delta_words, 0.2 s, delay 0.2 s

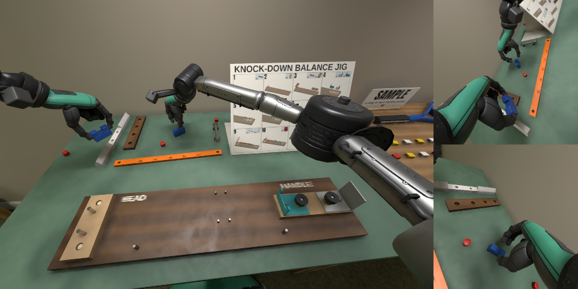R -147 368 477, 0 100 -1, -63 1 78, 29, tips 15 25 124, 23 69 125, 6 69 125, -10 40 66, -21 39 59. L -339 299 347, 0 100 0, -57 0 -82, 28, tips 16 -17 124, 16 -75 125, 6 -45 63, -10 -43 56, -22 -42 51. Base. Head -5 38. Camera 436, 1 72 70, 100 -1 0

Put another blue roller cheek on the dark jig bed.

R left 1 down 7 away 3 tipaway 0t500500500i500500500m500500500r500500500l500500500 L right 0 close 15t501487498i501513498m500500501r499501500l501501500
